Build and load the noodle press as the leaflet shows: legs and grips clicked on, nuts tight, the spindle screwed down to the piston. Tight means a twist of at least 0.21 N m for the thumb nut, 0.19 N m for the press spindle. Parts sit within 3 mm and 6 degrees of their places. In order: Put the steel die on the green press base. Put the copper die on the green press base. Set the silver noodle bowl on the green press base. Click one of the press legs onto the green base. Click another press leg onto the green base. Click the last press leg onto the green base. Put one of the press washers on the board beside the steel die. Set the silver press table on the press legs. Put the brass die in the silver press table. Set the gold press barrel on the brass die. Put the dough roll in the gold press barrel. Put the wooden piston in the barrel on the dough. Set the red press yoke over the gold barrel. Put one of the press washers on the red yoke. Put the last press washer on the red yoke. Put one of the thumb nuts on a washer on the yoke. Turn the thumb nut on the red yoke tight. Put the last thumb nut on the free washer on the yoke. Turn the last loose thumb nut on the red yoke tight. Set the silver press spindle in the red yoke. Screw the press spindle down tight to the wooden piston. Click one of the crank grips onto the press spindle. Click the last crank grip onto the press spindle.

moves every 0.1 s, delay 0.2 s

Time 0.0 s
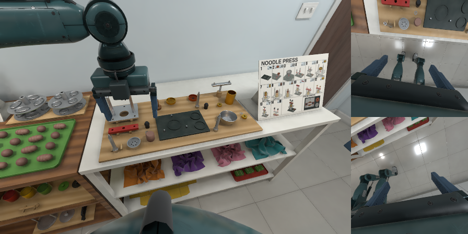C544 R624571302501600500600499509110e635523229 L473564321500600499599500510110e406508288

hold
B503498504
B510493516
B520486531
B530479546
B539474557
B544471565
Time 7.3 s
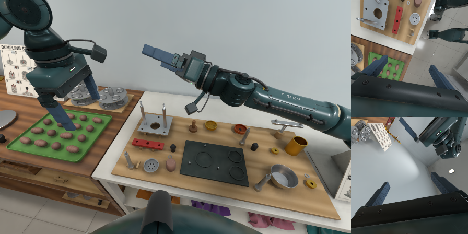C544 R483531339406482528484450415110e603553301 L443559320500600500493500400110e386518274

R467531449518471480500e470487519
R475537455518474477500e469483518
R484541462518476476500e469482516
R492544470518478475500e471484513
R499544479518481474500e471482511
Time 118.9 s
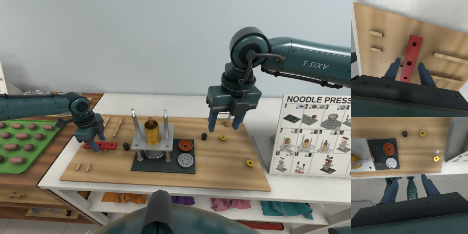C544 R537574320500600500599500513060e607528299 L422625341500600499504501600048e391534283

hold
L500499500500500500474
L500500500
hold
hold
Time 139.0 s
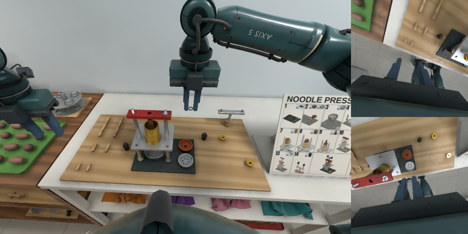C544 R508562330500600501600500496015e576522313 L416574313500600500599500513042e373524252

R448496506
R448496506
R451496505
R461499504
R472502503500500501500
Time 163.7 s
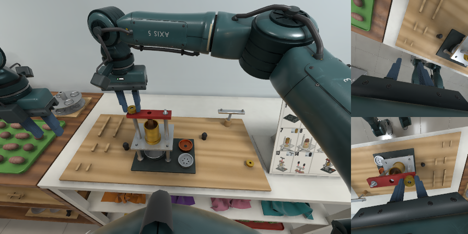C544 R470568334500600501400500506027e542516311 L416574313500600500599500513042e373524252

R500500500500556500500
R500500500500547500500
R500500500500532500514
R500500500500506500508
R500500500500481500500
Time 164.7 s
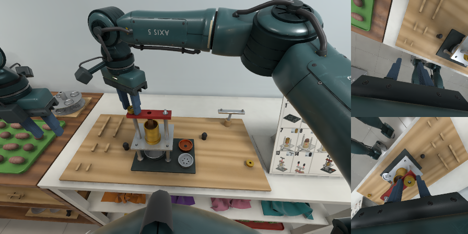C544 R470568334499600501406499534035e542515311 L416574313500600500599500513042e373524252

R500500500500441500500
R500500500500442500500
R500500500500442500500
R500501500500441500500
R500500500500441500500e500500500
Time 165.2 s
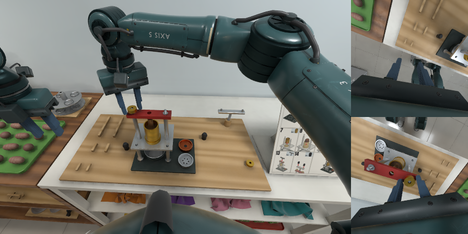C544 R470568334499600501426500433035e542518312 L416574313500600500599500513042e373524252

R500500500500441500500
R500500500500441500500
R500500500500441500500
R500500500500442500500
R500500500500442500500
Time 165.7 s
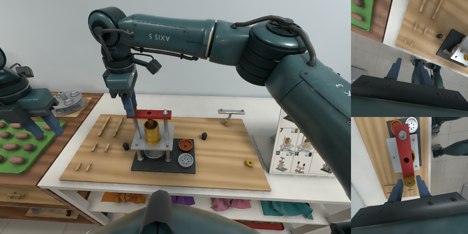C544 R470568334500600501526501404035e542520312 L416574313500600500599500513042e373524252

R500500500500441500500
R500500500500441500500
R500500500500441500500
R500500500500441500500
R500500500500442500500
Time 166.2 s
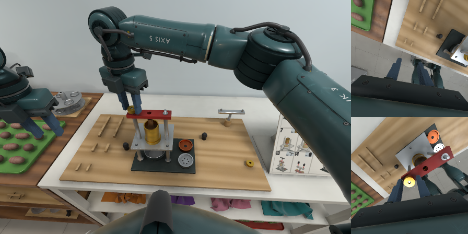C544 R470568334499600501598501479035e542522313 L416574313500600500599500513042e373524252

R500500500500442500500
R500500500500443500500
R500500500500453500500
R500500500500466500500
R500500500500482500500
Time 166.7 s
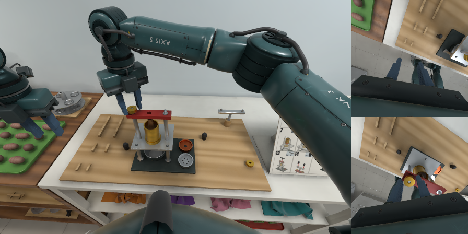C544 R470568334499600501569500572035e542524313 L416574313500600500599500513042e373524252

hold
hold
R500500500500512500485
R500500500500526500500
R500500500500541500500
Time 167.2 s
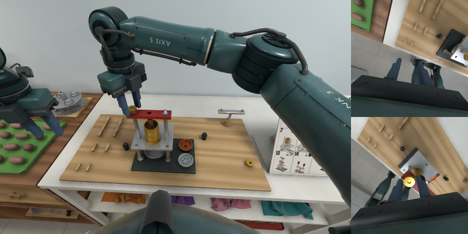C544 R470568334499600501562500578035e542524313 L416574313500600500599500513042e373524252

R500500500500553500500
R500500500500558500500
R500500500500559500500
R500500500500559500490
R500500500500559500500
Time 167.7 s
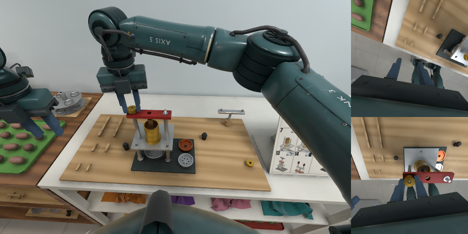C544 R470568334499600501600501496027e542523313 L416574313500600500599500513042e373524252

R500500500500558500500
R500500500500558500500
R501500500500559500500
R501500500500559500500
R501501500500559500500
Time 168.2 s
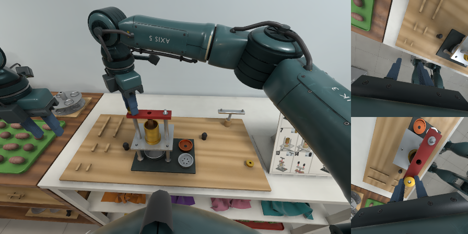C544 R470568334499600501553501415027e542521313 L416574313500600500599500513042e373524252

R501501500500559500500
R501501500500559500500
R501501500500559500500e501492498
R501501500500559500500
R501501500500558500500
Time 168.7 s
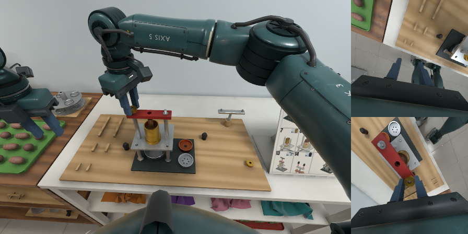C544 R470568334499600501439501420027e542518312 L416574313500600500599500513042e373524252

R500501500500558500500
R500501500500559500500
R500501499500559500500
R500501500500559500500
R500501500500559500500
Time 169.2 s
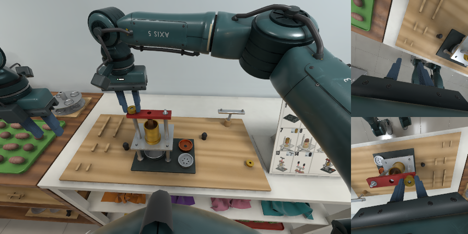C544 R470568334499600501400499506027e542515311 L416574313500600500599500513042e373524253

R500501500500557501500
R500501500500547501500
R500501500500532500515
R500500500500506500508
R500500500500481500500
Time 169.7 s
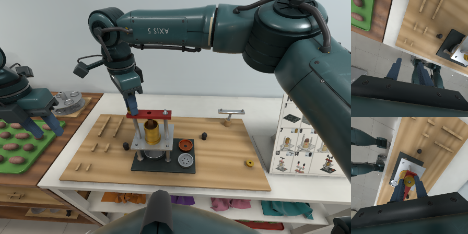C544 R470568334499600501448499586027e541512310 L416574313500600500599500513042e373524253

R500500500500460500500
R500500500500447500500
R500500500500442500500
R500500500500442500500
R500500500500441500500
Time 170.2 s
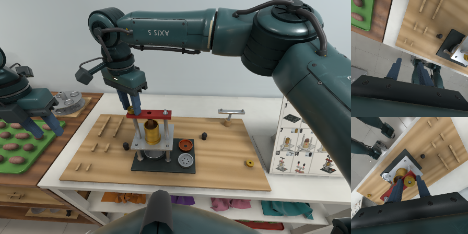C544 R470568334499600501406499534035e542515311 L416574313500600500599500513042e373524252

R500500500500441500500
R500500500500441500500
R500500500500441500500
R500500500500441500500
R500500500500442500500
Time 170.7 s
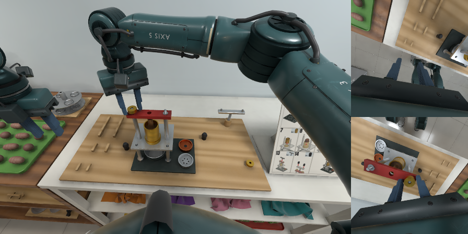C544 R470568334499600501427500432035e542518312 L416574313500600500599500513042e373524252

R500500500500442500500
R500500500500441500500
R500500500500441500500
R500500500500441500500
R500500500500442500500
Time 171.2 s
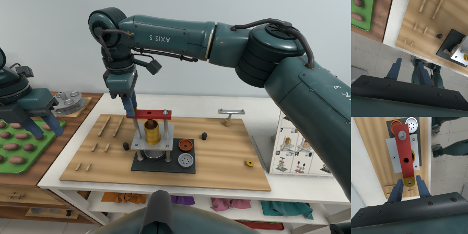C544 R470568334499600501526501404035e542521313 L416574313500600500599500513042e373524252

R500500500500442500500
R500500500500441500500
R500500500500441500500
R500500500500441500500
R500500500500441500500
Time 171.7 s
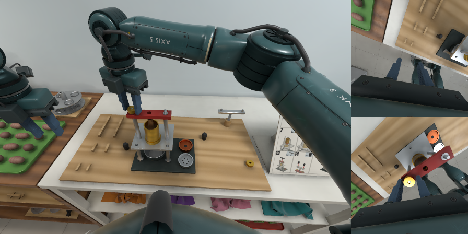C544 R470568334499600501598501479035e542523313 L416574313500600500599500513042e373524252

R500500500500441500500
R500500500500444500500
R500500500500454500500
R499500500500468500485
R499500500500494500500
